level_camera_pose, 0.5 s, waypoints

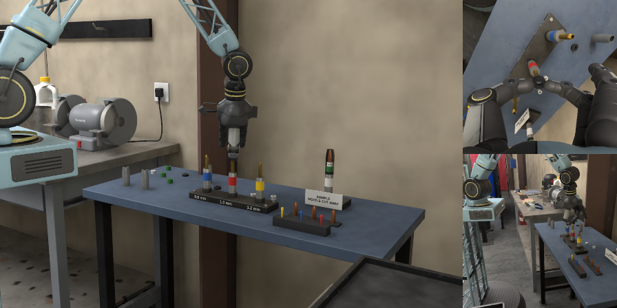R 5 298 1419, -3 97 22, -1 -22 97, 16, tips 0 -22 158, 30 95 176, 0 17 160, -30 98 176. Camera 449, 0 20 98, 100 0 0
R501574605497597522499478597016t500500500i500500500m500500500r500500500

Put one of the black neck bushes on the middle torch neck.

R501577604497598522499478598001t500503499m500494497
